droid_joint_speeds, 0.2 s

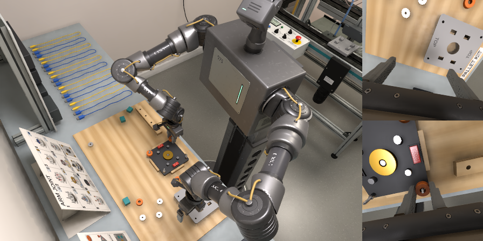R joints 75 9 -125 125 -67 -34 17, 281 -128 57, 0 -1 -100, 14 -99 1, 28. L joints 96 36 -124 123 -61 -12 96, 408 260 156, 0 0 -100, -97 -24 0, 110. Torso joints 905. Base. Camera 715 571 1250, -35 -51 -79, -87 49 7

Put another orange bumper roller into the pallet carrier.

[-0.06, 0.02, -0.01, -0.08, 0.03, -0.03, -0.09, 1.00, 0.00, 0.00, 0.00, 0.00, 0.00, 0.00, 0.00, 0.00, 0.000, 0.000, 0.000, 0.00]
